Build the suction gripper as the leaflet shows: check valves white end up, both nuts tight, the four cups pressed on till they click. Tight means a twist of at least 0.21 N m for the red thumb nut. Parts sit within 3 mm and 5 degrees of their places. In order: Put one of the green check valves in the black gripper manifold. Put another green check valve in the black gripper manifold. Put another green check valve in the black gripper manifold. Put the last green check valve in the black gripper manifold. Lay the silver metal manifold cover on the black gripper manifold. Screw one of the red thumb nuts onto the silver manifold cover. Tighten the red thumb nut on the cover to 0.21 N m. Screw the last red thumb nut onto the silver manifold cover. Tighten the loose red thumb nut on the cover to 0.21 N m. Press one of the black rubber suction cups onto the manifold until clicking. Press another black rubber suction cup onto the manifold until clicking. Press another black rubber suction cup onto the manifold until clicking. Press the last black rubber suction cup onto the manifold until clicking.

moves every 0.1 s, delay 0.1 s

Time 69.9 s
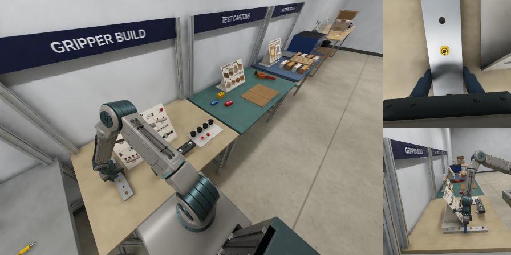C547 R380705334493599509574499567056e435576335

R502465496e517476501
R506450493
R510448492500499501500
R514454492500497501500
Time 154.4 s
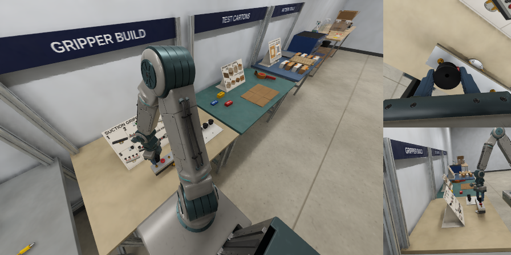C547 R446667340501600501514499599046e483532322

R500511499
hold
R500500500
hold
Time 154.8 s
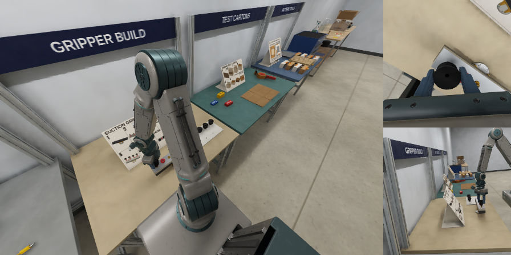C547 R446671339501600500513500599046e481534323

hold
hold
R501502500
R501505501
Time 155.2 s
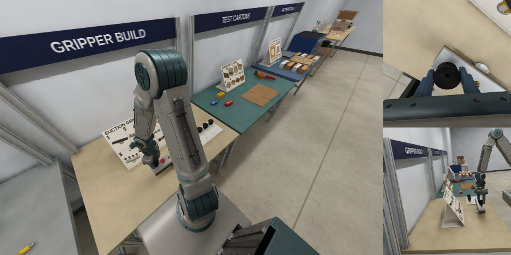C547 R445671339501600500513500599046e481534323

R501506501
R501506501501500500500
hold
hold
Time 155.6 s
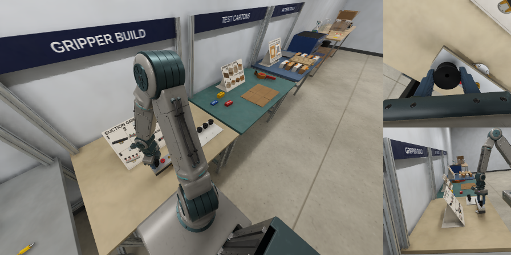C547 R446673339501600500513500599046e478535324

hold
R500502500
R500505500
R500506500
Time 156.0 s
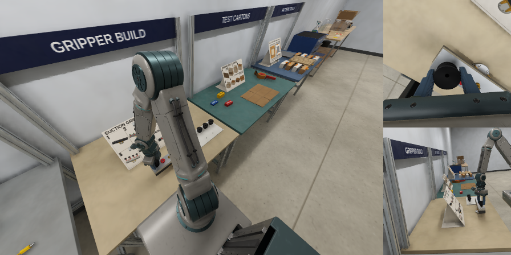C547 R446674339501600500513499599046e478535325

R501505500
R501505500
hold
hold
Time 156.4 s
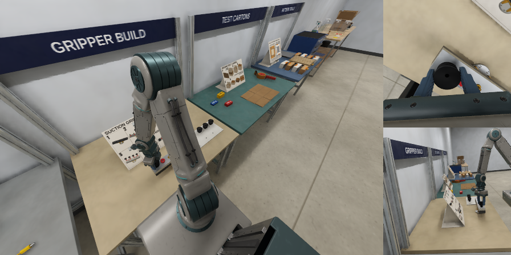C547 R446675340501600501513499599046e477536325

R501502500
R501500500
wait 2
R501500500500500500514
hold
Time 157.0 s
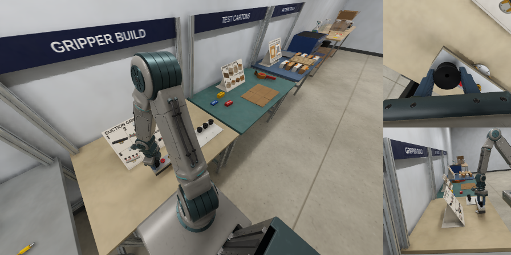C547 R446675339501600501513499599046e477535325

hold
hold
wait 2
R500491500
R501483502
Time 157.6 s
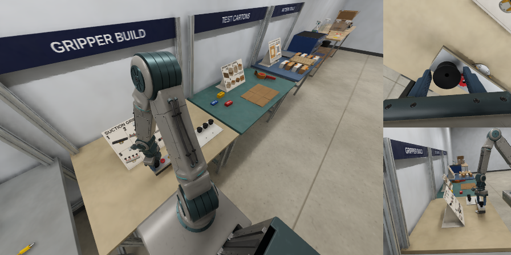C547 R446675339501600500513499599060e478535324

R508477515
R516479530
R524486543
R528495548499500500500
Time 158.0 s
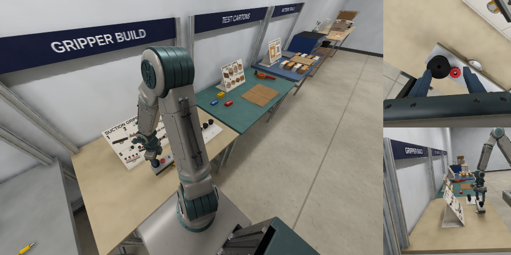C547 R449667345501600501513499599060e486532323

R528500551e525510524
R528501552e524511524
R529502551e522512523
R529503550501500500504e521514522
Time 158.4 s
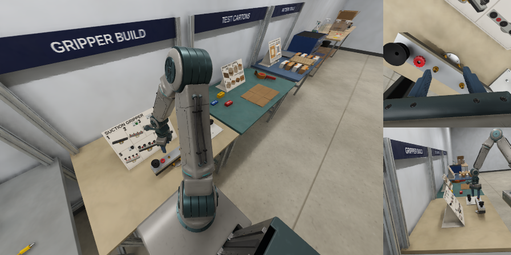C547 R462666368500600500513500599060e499537333

R530505549
R532507548
R533510547
R534512545
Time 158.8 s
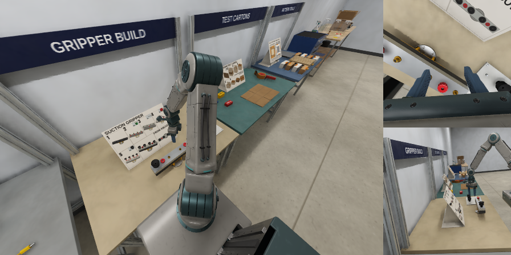C547 R473667386500600500513500599064e506542340

R536514544
R538515542500500500503
R539518540
R539521538501500500495
